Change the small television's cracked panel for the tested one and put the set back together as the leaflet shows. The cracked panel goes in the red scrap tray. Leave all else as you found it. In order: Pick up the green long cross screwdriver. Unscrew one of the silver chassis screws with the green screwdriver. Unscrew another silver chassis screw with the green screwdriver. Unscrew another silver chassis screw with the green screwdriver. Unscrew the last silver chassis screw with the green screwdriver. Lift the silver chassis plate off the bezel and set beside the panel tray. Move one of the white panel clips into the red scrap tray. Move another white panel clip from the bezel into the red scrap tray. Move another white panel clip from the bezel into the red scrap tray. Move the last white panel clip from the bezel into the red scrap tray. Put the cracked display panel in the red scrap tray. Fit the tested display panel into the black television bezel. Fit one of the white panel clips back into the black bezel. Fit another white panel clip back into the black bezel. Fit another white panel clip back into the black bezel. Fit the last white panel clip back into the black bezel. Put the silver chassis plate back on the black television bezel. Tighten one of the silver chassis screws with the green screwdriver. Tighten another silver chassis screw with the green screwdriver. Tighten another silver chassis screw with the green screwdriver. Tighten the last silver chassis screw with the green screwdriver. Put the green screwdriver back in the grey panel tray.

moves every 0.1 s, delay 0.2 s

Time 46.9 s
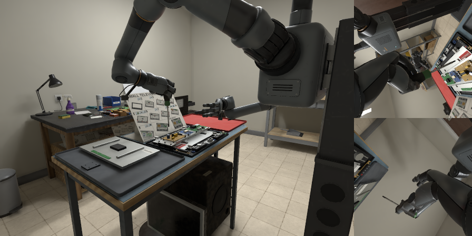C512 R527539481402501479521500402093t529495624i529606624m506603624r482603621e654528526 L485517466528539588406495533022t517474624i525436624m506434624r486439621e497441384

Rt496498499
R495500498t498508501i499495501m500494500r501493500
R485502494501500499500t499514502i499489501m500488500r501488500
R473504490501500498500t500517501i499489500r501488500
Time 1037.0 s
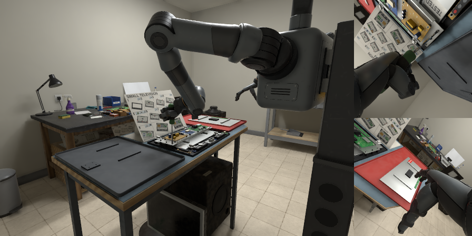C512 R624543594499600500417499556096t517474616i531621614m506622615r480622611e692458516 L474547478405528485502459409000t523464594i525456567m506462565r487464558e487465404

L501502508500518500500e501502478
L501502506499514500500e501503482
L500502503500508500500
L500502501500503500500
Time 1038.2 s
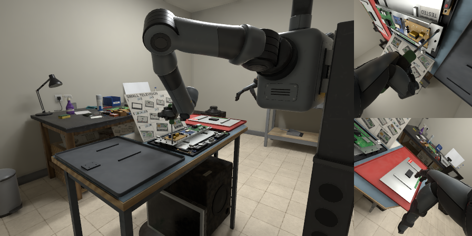C512 R624543594499600500417499556096t517474616i531621614m506622615r480622611e692459516 L474546486408527527464458417000t523464594i525456568m506458567r487461560e488469387

L506500507500520499500m500502495r500503497
L506500507500520499500m500502494r500504496
L506500506500519499500m500501493r500504496
L504500504499514500500m500500492r500502497
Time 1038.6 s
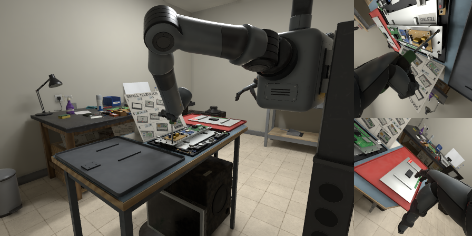C512 R624543594499600500417499556096t517474616i531621614m506622615r480622611e692459516 L477547490419527553441458431000t523464594i525456568m506460566r487463559e489469380

L503499502499509500500r500500499
L504499503501508499500e501509493
L503499503501507499500e501510493
Re499501500 L504500502500506500500e499497503
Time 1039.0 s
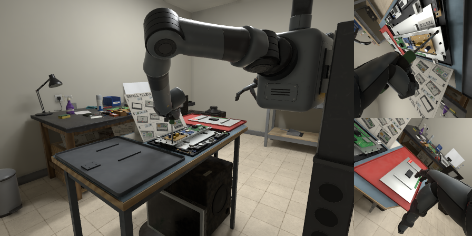C512 R624543594499600500417499556096t517474616i531621614m506622615r480622611e692459516 L479547492431527567429458444000t523465594i525457567m506461565r487464558e490472376

L504501502499506500500e498479515
L503501503499508499500
L503501503499510499500
L504500502499512499500
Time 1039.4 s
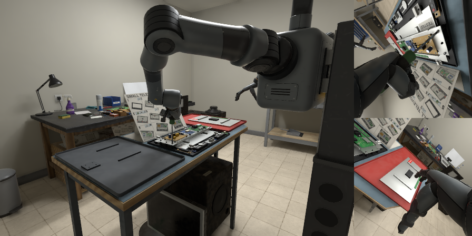C512 R624543594499600500417499556096t517474616i531621614m506622615r480622611e692459516 L481547493438527574424458451000t523465594i525457567m506461565r487464558e490470377

L506500502500515499500
L507500503500517500500e502482524
L508500503499519500500e502486523
L509500503499520500500
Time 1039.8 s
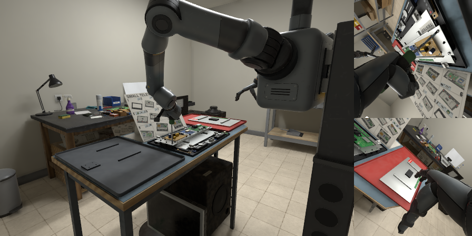C512 R624543594499600500417499556096t517474616i531621614m506622615r480622611e692459516 L483547495455527585415458468000t523465594i525457567m506462565r487464558e490457388

L510499502499519500500
L509499501499519500500
L509499500500519500500
L510500500500519500500
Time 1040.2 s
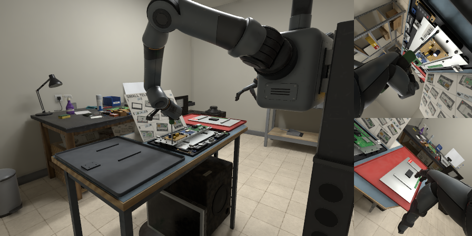C512 R624543594499600500417499556096t517474616i531621614m506622615r480622611e692459516 L488547497481527594410458495000t523465594i525457567m506462565r487464558e491452398

L510500500499519499500
L509501499499520499500
L508501499500520500500
L508501499500519500500
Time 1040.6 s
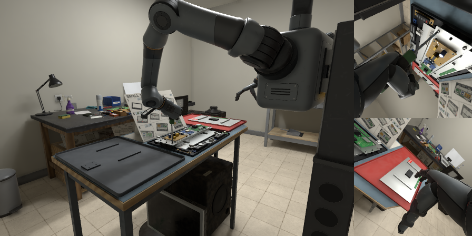C512 R624543594499600500417499556096t517474616i531621614m506622615r480622611e692459516 L494546497510528596412458522000t523465594i525457567m506462565r487464558e491452406

L508501497500519500500
L508501496500519500500
L508500496500519500500
L508500496500519500500e504506522
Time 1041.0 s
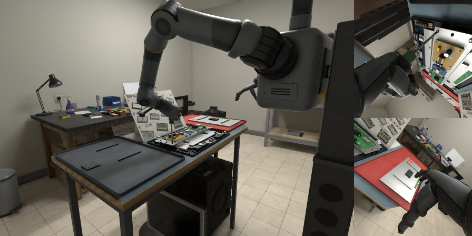C512 R624543594499600500417499556096t517474616i531621614m506622615r480622611e692459516 L498547495538528588422458547000t523465594i525456567m506462565r487464558e492454414

L507500495500520499500e507505526
L506500494500519499500e510504528
L506500493500519500500e512504528
L506500492500519500500e513504528
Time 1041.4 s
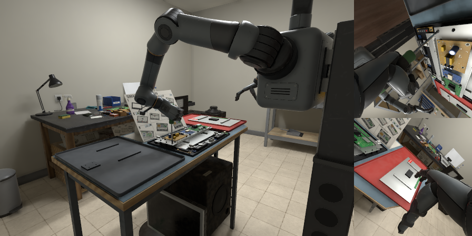C512 R624543594499600500417499556096t517474616i531621614m506622615r480622611e692458516 L503547493562528573439458568000t523465594i525456567m506462565r487464558e494457424

L505500493500518500500e512505525
L503500494500515500500e511505521
L502500495500510500500e508503514
Le503501506
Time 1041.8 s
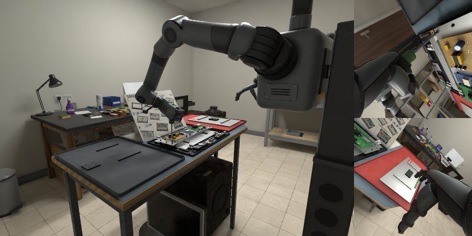C512 R624543594499600500417499556096t517474616i531621614m506622615r480622611e692459516 L506547489580528553460458582000t523465594i525456567m506462565r487464558e499458435

L500500499
hold
hold
hold
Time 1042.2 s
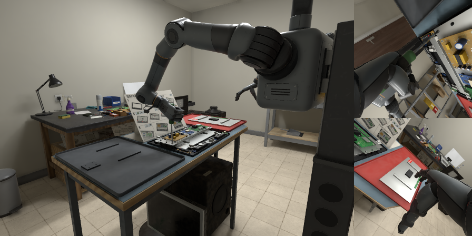C512 R624543594499600500417499556096t517474616i531621614m506622615r480622611e692459516 L506547488583528548465458584000t523465594i525456567m506462565r487464558e501459439

L501499500500499501500
L502497500500498501500
L501495500500497501500
L500495501500496501500
L498496504500491500500
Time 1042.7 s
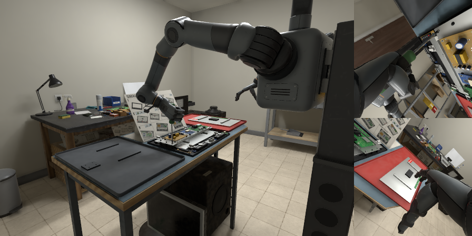C512 R624543594499600500417499556096t517474616i531621614m506622615r480622611e692459516 L506546488582529550464458583000t523465594i525456567m506462565r487464558e501458438

L497498506499485500500
L496499507500482500500
L495499507500481500500
L495500506500481500500
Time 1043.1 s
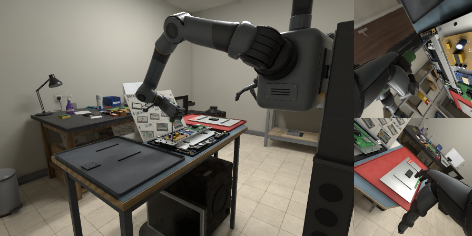C512 R624543594499600500417499556096t517474616i531621614m506622615r480622611e692459516 L505545490574529560453458578000t523465594i525456567m506462565r487464558e500455435

L494500506500482500500
L493499505500482500500
L493499505500481500500m500496500r500497502
L493499504500481501500m500495501r500495503
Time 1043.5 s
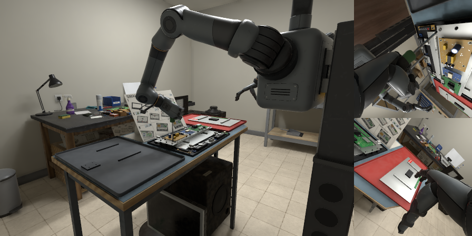C512 R624543594499600500417499556096t517474616i531621614m506622615r480622611e692459516 L502545494554529579433458561000t523465594i525456567m506462565r487464558e498451429

L493499503500482501500m500494501r500494502e494494478
L492499502500482500500m500495500r500495502e495495478
L492499502499481500500m500497497r500497500e497495481
L492499502499481500500m500499495r500500498e498495482
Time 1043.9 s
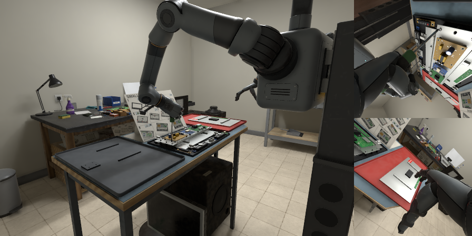C512 R624543594499600500417499556096t517474616i531621614m506622615r480622611e692459516 L498544496530529591419457540000t523464594i525456568m506459567r487461561e496448420

L492500502500482500500e496498479
L492500501500482500500m500503497r500503498e495501475
L492500499500482500500m500504495r500504497e496502476
L492500499500481500500r500505496e496504474
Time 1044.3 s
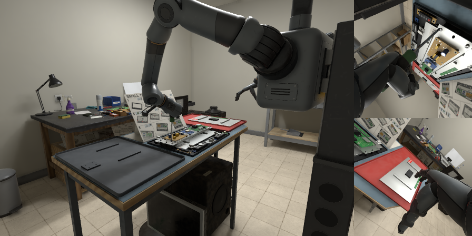C512 R624543594499600500417499556096t517474616i531621614m506622615r480622611e692459516 L493544498503529596411458516000t523464594i525456568m506458567r487461560e494447411

L492500498500481500500m500502493r500504496e496506475
L491500498500481500500m500499493r500501497e497506477
L491499498499482500500r500498498
L492499497500482500500
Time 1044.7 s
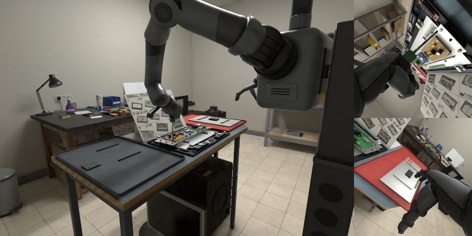C512 R624543594499600500417499556096t517474616i531621614m506622615r480622611e692458516 L488545497476529593410458490000t523465594i525457567m506462565r487465559e492448400

L493499498500482500500
L493500497500483500500
L494500496500484500500e496532469
L496500496500487500500e497536470
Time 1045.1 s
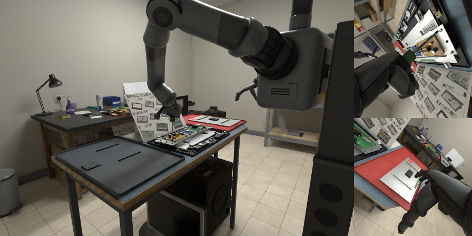C512 R624543594499600500417499556096t517474616i531621614m506622615r480622611e692459516 L484545496451529582416458465000t523465594i525456567m506462565r487464558e491453390

L497499497501491500500e499530477
L497499497501493500500e500516489
L497500498501493501500e500503499
L496500498501492501500m500496500r500498502
